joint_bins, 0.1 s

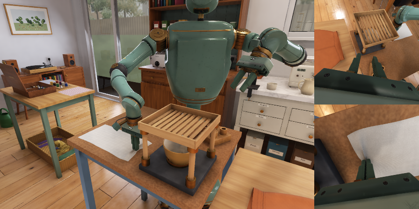R joints 50 47 -62 77 91 -93 90, 485 -356 863, 0 0 -100, -60 -80 0, 2. L joints 77 32 -64 97 105 -81 16, 530 40 1146, 25 -59 -77, -92 -39 0, 34. Torso joints 414. Base. Camera 1183 -274 1334, -93 2 -36, 2 100 -1

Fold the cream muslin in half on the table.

128 129 128 129 129 128 128 10 128 128 128 128 128 128 128 78 128 128 128 128
